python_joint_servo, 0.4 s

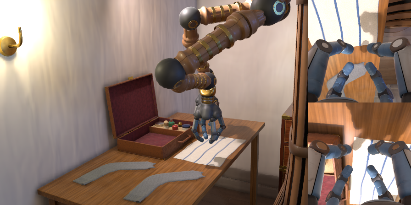R joints -36 92 146 119 126 42 -50, 457 -260 874, 0 0 -100, -66 75 0, 55, tips 0 -37 179, 38 0 179, 0 38 179, -38 0 179. L joints 46 66 -131 131 45 -80 134, 352 110 909, -1 1 -100, -81 -58 0, 48, tips 0 35 177, 32 0 176, 0 -32 176, -33 0 176. Torso joints 524. Base. Camera -35 1590 1484, 40 -88 -25, -92 -40 -5
right.servo_j([-0.622, 1.597, 2.556, 2.084, 2.191, 0.742, -0.877])
right.gripper.move(0.055)
right.move_thumb(0.000, -0.037, 0.179)
right.move_index(0.038, 0.000, 0.179)
right.move_middle(0.000, 0.038, 0.179)
right.move_ring(-0.038, 0.000, 0.179)
left.servo_j([0.809, 1.156, -2.279, 2.294, 0.787, -1.397, 2.333])
left.gripper.move(0.048)
left.move_thumb(0.000, 0.035, 0.177)
left.move_index(0.032, 0.000, 0.176)
left.move_middle(0.000, -0.032, 0.176)
left.move_ring(-0.033, 0.000, 0.176)
torso.move(0.524)
base.move(0.000, 0.000, 0.000)

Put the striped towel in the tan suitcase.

right.gripper.move(0.056)
left.servo_j([0.601, 1.002, -2.189, 2.218, 0.754, -1.508, 2.449])
left.gripper.move(0.056)
left.move_thumb(0.000, 0.038, 0.179)
left.move_index(0.038, 0.000, 0.179)
left.move_middle(0.000, -0.037, 0.179)
left.move_ring(-0.038, 0.000, 0.179)
